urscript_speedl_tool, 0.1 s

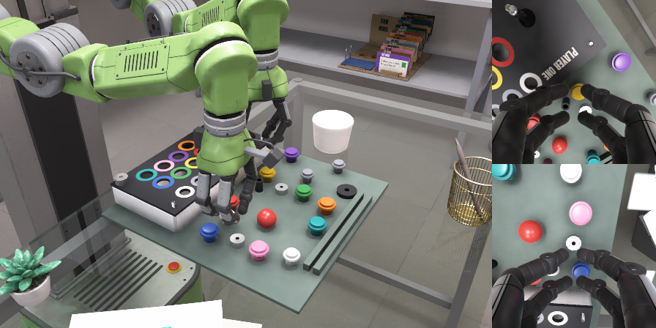R -39 473 590, -1 100 1, -49 0 -87, 8, tips 18 -13 145, 18 11 145, -18 10 145, -18 -10 144. L 18 452 775, -1 100 2, 97 0 23, 12, tips 19 15 146, 18 -14 145, -18 -13 145, -18 13 146. Base. Camera 551, -1 55 84, 100 2 0

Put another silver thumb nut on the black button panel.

speedl(in_tool([0.030, 0.002, 0.015, 0.00, 0.00, 0.00]), a=5) # right
rq_move(242) # right
set_thumb([0.000, 0.031, -0.014]) # right
set_index([0.000, -0.046, -0.020]) # right
set_middle([0.000, -0.063, -0.021]) # right
set_ring([0.000, 0.063, -0.021]) # right
speedl(in_tool([-0.141, 0.032, 0.046, -0.04, 0.01, -1.44]), a=5) # left
rq_move(246) # left
set_thumb([0.000, -0.036, -0.011]) # left
set_index([0.000, 0.046, -0.018]) # left
set_middle([0.000, 0.048, -0.019]) # left
set_ring([0.000, -0.048, -0.019]) # left
set_base([0.000, 0.000, 0.00])
